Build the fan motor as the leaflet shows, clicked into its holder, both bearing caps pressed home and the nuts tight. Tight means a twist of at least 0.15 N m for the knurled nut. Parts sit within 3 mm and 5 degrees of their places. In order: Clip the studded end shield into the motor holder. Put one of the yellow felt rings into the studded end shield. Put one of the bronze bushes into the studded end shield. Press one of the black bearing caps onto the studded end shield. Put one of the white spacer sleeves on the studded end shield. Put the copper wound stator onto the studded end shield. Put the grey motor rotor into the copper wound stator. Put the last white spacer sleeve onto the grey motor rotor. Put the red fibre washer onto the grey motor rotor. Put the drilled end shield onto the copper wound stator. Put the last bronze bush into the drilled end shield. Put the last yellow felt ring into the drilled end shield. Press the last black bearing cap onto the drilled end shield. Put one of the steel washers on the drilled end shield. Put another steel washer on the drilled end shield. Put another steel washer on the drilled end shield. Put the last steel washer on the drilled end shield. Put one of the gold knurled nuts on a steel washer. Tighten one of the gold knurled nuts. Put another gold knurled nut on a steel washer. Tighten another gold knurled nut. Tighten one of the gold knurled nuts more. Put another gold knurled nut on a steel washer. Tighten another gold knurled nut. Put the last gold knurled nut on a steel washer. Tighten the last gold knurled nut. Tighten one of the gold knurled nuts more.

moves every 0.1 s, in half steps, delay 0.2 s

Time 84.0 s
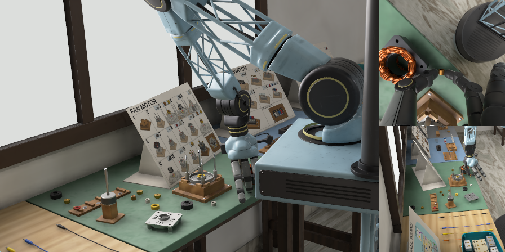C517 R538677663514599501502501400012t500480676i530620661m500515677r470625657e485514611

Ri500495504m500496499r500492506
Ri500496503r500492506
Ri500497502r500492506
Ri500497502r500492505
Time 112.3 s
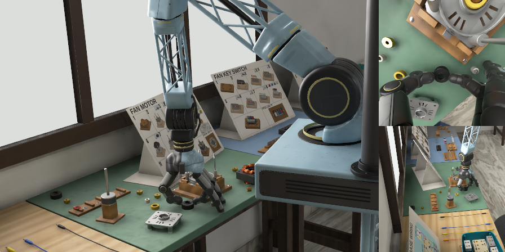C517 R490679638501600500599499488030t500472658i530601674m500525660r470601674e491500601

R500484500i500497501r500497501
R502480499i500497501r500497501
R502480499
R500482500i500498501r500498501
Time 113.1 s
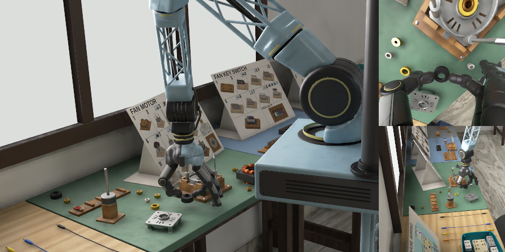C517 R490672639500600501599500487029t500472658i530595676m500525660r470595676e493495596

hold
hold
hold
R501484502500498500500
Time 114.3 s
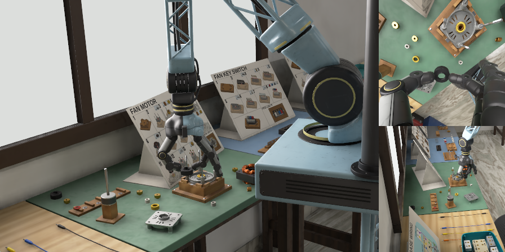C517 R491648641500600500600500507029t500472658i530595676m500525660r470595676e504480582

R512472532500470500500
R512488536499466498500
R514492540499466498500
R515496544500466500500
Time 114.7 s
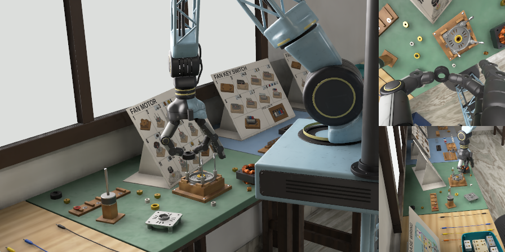C517 R493641648500600500596500529029t500472658i530595676m500525660r470595676e510476584

R516500545500466500500
R517500547500466500500
R517500543500466500500
R516502541501466502500
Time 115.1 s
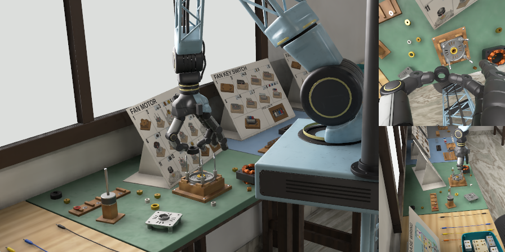C517 R497640657500600500585500553029t500472658i530595676m500525660r470595676e513477592

R514508540501468502500
R514518535500472500500
R511532528500476500500
R506550519
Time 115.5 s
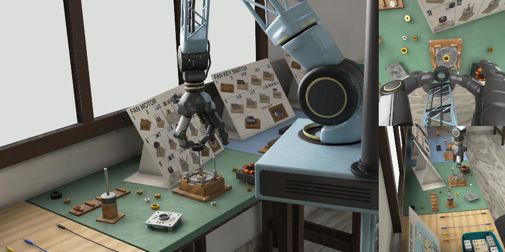C517 R500642666500600500570500572029t500472658i530595676m500525660r470595676e515479601

R504564509500496500500
R502572504
R501570502
R500556500
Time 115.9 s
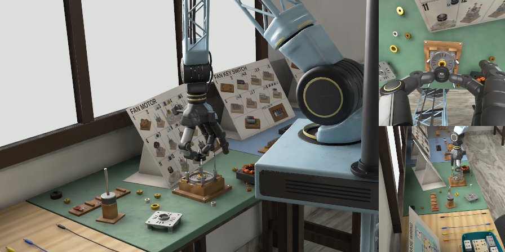C517 R501655668500600499565500576029t500472658i530595676m500525660r470595676e512486611

R499540498
R500520500
hold
hold
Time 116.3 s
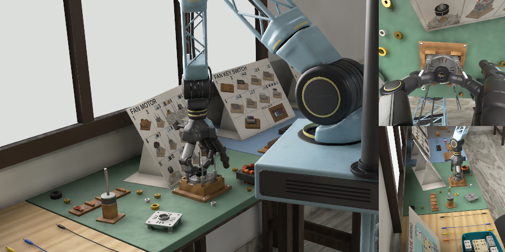C517 R501665669500600500565500576029t500472658i530595676m500525660r470595676e509492618

hold
hold
R502502499
R503502501
R501504502
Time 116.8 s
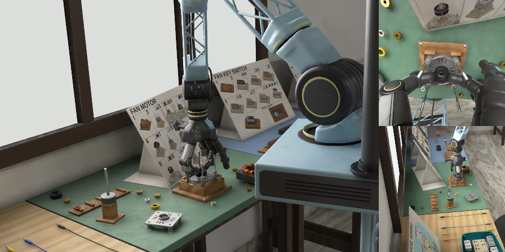C517 R501665669500600500565500576029t500472658i530595676m500525660r470595676e510492618

R500506500
hold
hold
hold
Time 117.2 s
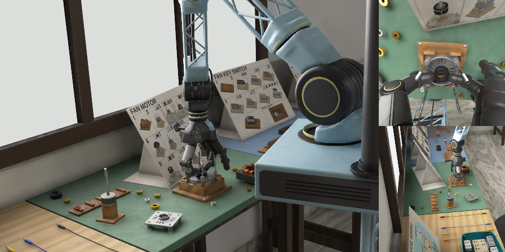C517 R501666669500600500565500576029t500472658i530595676m500525660r470595676e510493619

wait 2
R500502500
R500504500
R500506500
R500504500
R500504500
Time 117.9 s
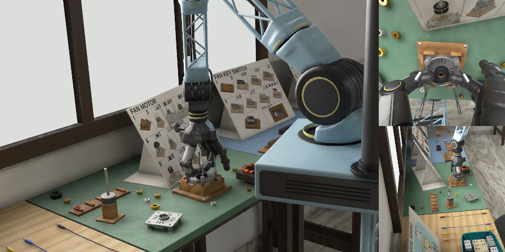C517 R501666669500600500565500576029t500472658i530595676m500525660r470595676e509493619

R500504500
R502504499
R502504499
hold
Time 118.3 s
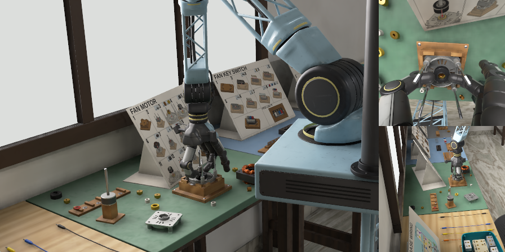C517 R501667669500600500565500576029t500472658i530595676m500525660r470595676e509494620

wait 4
R500504500t500511494i500501499m500483492r500501499
R500506500t500513494m500481491
R500508500m500480491r500500499
R500510500i500500501
Ri500499501r500500501
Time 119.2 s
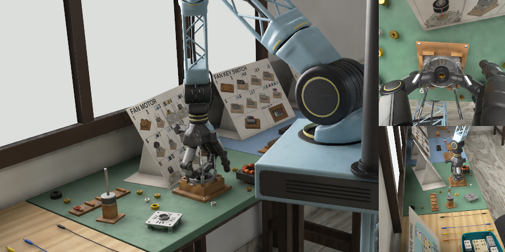C517 R501668669500600500565500576029t500472658i530595676m500525660r470595676e509494620

R501510502r500500501
R501512502
hold
hold
hold
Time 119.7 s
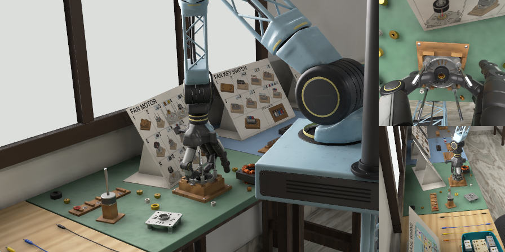C517 R501668669500600500565500576030t500472658i530594677m500525659r470595676e509494620

hold
hold
R501514502
R501516502
hold
R500516500
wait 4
R501512502
R501510502
R500506500
R500502500
R500500500
R500498500
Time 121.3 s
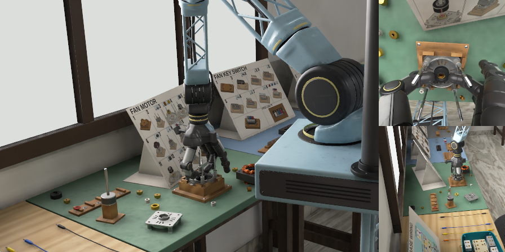C517 R501668669500600500565500576029t500472658i530594677m500524660r470595676e509494620

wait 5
R500496500
hold
R501496502
hold
hold
hold
hold
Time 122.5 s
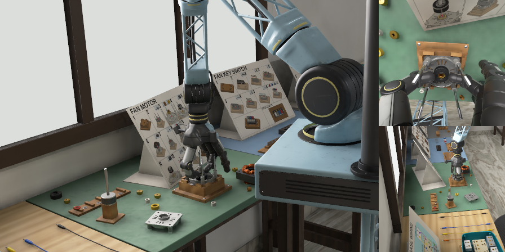C517 R501667669500600500565500576029t500472659i530594677m500524661r470595676e509494620

R500498500t500507496m500490495
Rt500500499m500499500
Rt500499500m500501500
Rt500499500
Rt500499500m500502500
R500498500t500498500m500502500
R500492500t500496500i500515492m500505500r500514492
R500484500t500496499i500522487m500505499r500519489
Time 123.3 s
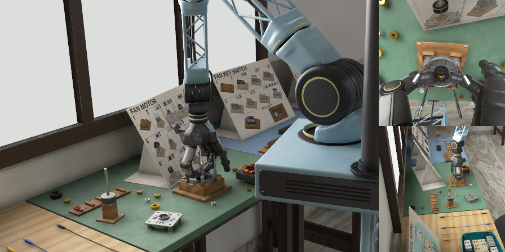C517 R501667669500600500565500576032t500471659i530594677m500526661r470595676e509493620

R502476499i500523486r500519488
R502472499i500515489r500516488
R500482500i500509493r500511491
Ri500505495r500507494
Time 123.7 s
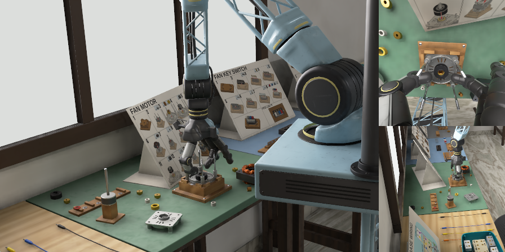C517 R501662669500600500565500576040t500467658i530619662m500530660r470616663e511490616

Ri500503497
R500500500r500502499
R500496500t500503500m500498500r500502499
R500484500t500506500m500495500
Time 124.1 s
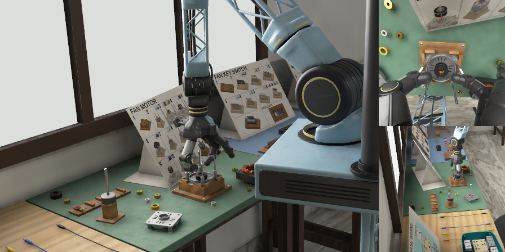C517 R501662669500600500565500576041t500467658i530624657m500530660r470624657e511490616

R500470500
R499452498t500504500m500495500
R501440497t500503500m500496500
R503442488500504500500
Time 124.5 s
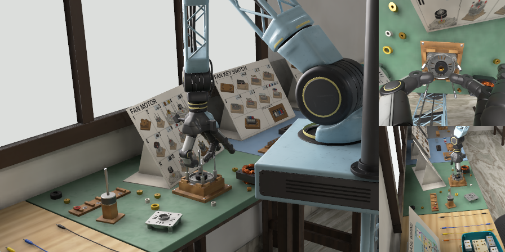C517 R501655669500600500565500576030t500472658i530624657m500526660r470625657e512486612

R507452477500512500500t500498500m500499500
R506470471500520500500t500502499i500498502m500495498r500498502
R508484470499528498500t500501500i500501500m500499500r500499500
R509494467499532498500m500499500
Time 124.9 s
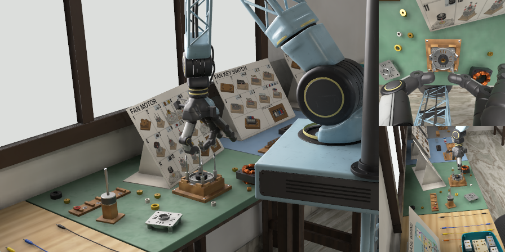C517 R502645665499600500572500570026t500473658i530624657m500522660r470625657e516479602

R509498463500532500500t500502500m500502501r500501499
R513500461500532500500
R511498462500532500500
R509500461499532498500
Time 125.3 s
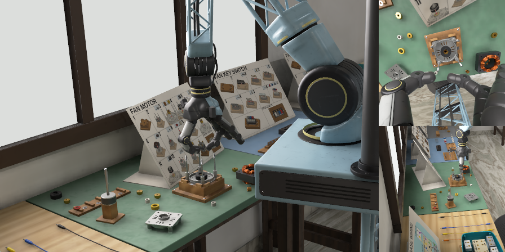C517 R505644657499600501586500550024t500475658i530625657m500522660r470625657e515477596

R510500458497532499500
R511504462500532500500
R510506465500532500500
R509510467500532500500
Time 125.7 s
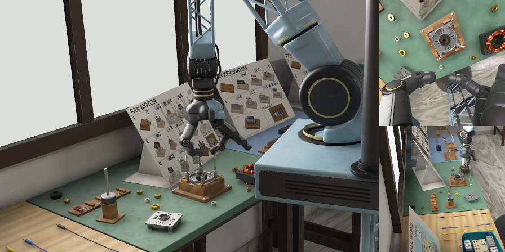C517 R507644648500600500596500528024t500475658i530625657m500522660r470625657e515475591

R508516470500530500500
R508536474500524500500
R508554479500516500500
R507566486499512498500
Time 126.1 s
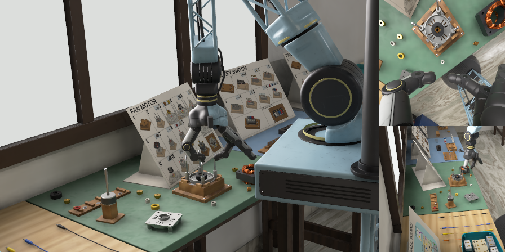C517 R508649642499600501600501506024t500475658i530625657m500522660r470624657e513476590

R503568492498510501500
R502568495498508501500
R504568498
R499568498e503544584
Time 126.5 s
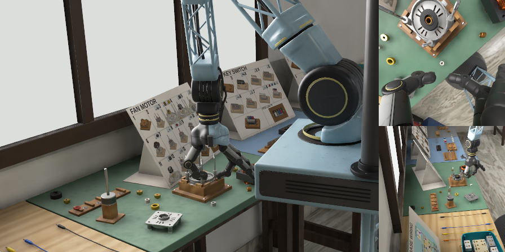C517 R509664640500600500600500498024t500475658i530625657m500523660r470624657e508485603

R500566500501500502500e510544585
R500552500e528536586
R500536500e544524583
R499516503e537510553
